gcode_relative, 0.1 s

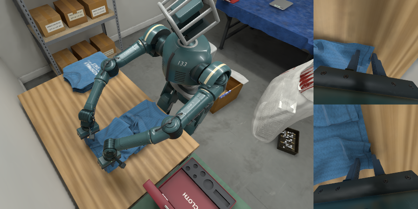R 647 -116 822, 22 6 -97, 98 -1 22, 32. L 646 86 820, 22 -6 -97, 98 0 22, 32. Base. Camera 698 539 1871, -40 -46 -80, -76 65 0

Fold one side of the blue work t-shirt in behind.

T1 G91 G1 X-2.7 Y0.2 Z-0.5 A-0.4 B1.2 C0.0 S31.9
T2 G91 G1 X-3.1 Y-0.2 Z-0.5 A0.3 B1.3 C0.2 S32.0
M100 (base) 0.4 0.0 0.0
